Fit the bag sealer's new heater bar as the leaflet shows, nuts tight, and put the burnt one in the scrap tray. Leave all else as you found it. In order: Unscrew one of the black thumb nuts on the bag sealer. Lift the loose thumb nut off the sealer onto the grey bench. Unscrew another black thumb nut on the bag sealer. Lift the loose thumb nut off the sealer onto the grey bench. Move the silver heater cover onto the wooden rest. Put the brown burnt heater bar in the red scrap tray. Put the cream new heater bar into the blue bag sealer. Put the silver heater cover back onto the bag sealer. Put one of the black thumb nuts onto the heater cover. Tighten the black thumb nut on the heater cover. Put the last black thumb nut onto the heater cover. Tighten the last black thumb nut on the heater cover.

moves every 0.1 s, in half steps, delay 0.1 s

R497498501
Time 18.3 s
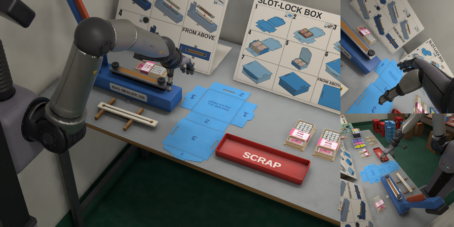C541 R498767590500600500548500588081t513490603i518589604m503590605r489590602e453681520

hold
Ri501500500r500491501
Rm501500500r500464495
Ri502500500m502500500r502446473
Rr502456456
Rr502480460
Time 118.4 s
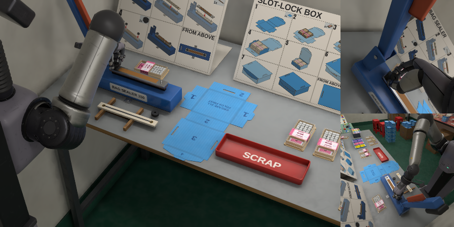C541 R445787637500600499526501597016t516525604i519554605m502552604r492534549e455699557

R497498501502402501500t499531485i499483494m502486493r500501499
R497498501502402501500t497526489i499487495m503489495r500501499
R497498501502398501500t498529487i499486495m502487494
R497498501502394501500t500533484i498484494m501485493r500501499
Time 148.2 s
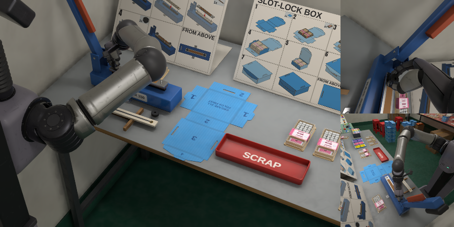C541 R444787637501600499436502577017t514523604i520551605m507554605r492536547e481726552

R497494501501390503500t501534483i497487494m497483492e458558569
R496494500501392503500t501533484i496487495
R495494502501398503500
R495494502500404500500
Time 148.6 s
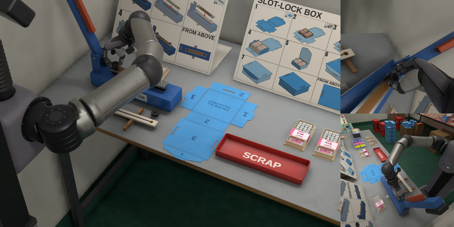C541 R445787636500600500403500525016t514525604i522552605m507555605r492536547e476737561

R493494501500412500500
R493494501500420500500t501531485i497485494
R491492500500440500500
hold
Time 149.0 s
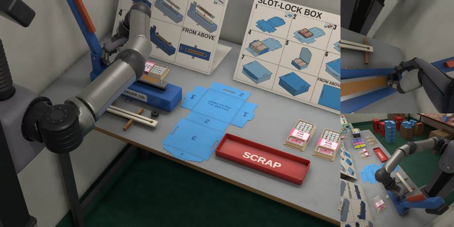C541 R445787636499600500404499474016t514525604i521553605m507556606r492536547e462740572

R491494500499484497500
hold
R491494500499498497500
hold
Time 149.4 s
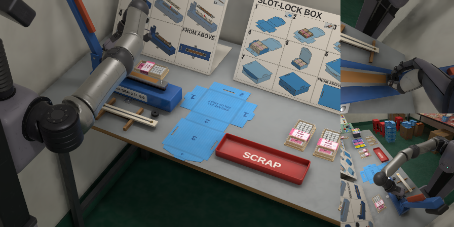C541 R445786636499600500409500459016t514525604i521552605m507555606r492536547e455741576

hold
Rt500522492i497490497m498487495
Rt500507498i499497499m499496499
Rt500499500i500501500m500501500
Rt500498500i501502500m501502500
Rt500498500i500503500m501503500
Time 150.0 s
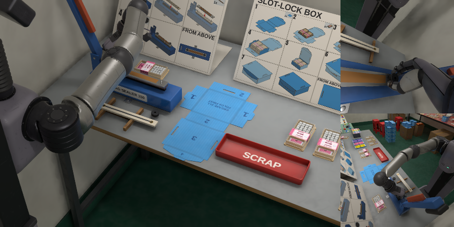C541 R445786636500600500409500459020t514522604i521554605m506557606r492536547e455741576

Rt500497500i500504500m501504500
Rt499494500i499507500m500505500r500499504
Rt498494500m499504499
Rt498497500r500499504
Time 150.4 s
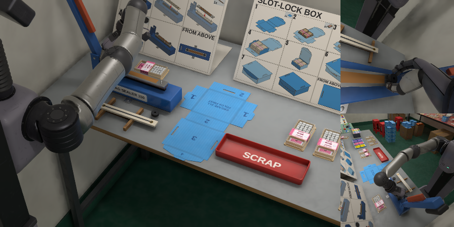C541 R444786637500600500409500459030t514517604i521560605m507561606r492536548e455741577

Rt499500500i499501500m499500499r500499504
R498498499500504500500m499500500r500499504
R498496499500524500500r500499504
R501496498500546500500
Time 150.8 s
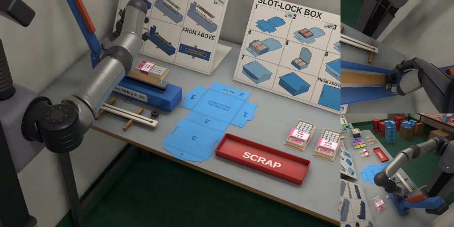C541 R444786637500600500408500460033t513516604i520562605m505562605r492534554e455741577

R502494496500568500500e593488440
R502494496500580500500
R499496497502590501500
R498496499502596501500
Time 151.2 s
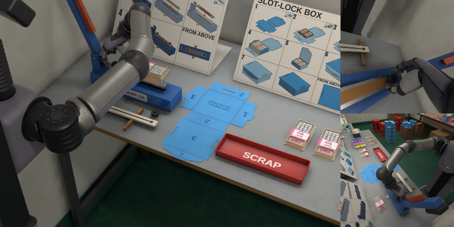C541 R445786637501600500400501496033t513516604i520562605m505563605r492534555e467739569

R498498499502602501500
R500498500502606501500e553460426
R500498500501610503500
R498498499501612503500
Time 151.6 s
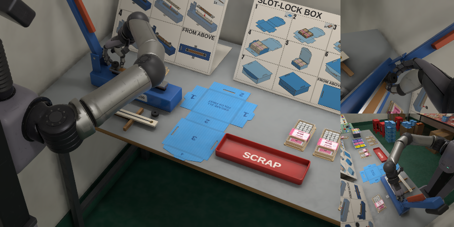C541 R445786637501600500419501559033t513516604i520562605m505563605r492534555e481732554

R496500500501612503500
R494500499502610501500
R493502501502608501500
R496500500502604501500e361354531
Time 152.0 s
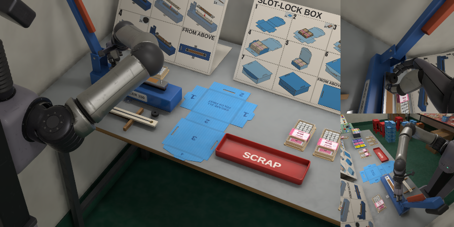C541 R445786637501600500462501593033t513516604i520562605m505562605r492534555e479719550

R498500499499602502500
R503498499500602500500
R504498500502600501500
R502498501503596499500
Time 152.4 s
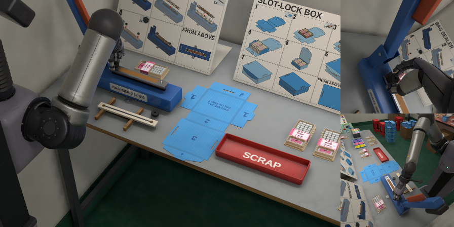C541 R445787637500600499526501597033t513516604i520562605m505562605r492534555e446695557

R499498502503586499500
R498498499501576498500
R498498499500554500500
R496500498500530500500
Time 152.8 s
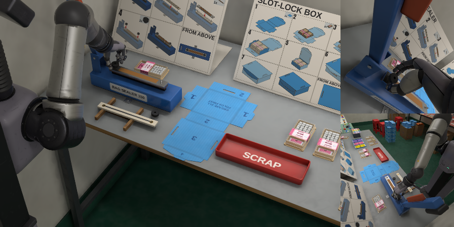C541 R445786637500600500563500578033t513516604i520562605m505562605r492534555e433694561

hold
hold
hold
R498498499500500500500t500503500i500498500m500498500
Rt500511500i500490500m500489500
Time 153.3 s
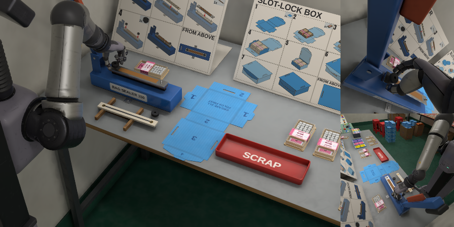C541 R445786637500600500569500572033t513516604i520562605m505562605r492534555e430694562

Rt500507499i500497500m500497499
Rt500501500i500499500m500499500
Rt500505499i499497499m500496499
Rt502520494i499489497m500488497r500500498
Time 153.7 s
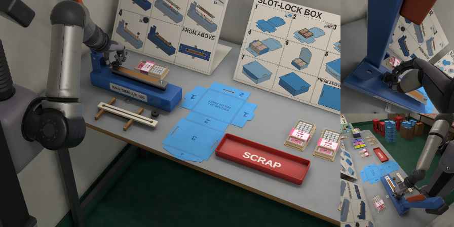C541 R445786637500600500569500572023t513522604i520558605m505558605r492534555e430694562

Rt504532486i498482494m499482493
Rt504535482i498481493m499481491r500500497
Rt504535482
Ri496482493r500500498
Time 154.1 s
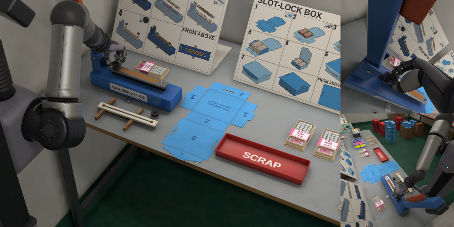C541 R445786637500600500569500572016t513525604i522554605m504555605r492534552e430694562

R500498500500498500500r500500498
R500498500500482500500i496481493r500500498
R500498500500462500500
R502498501500440500500r500500498e555494482
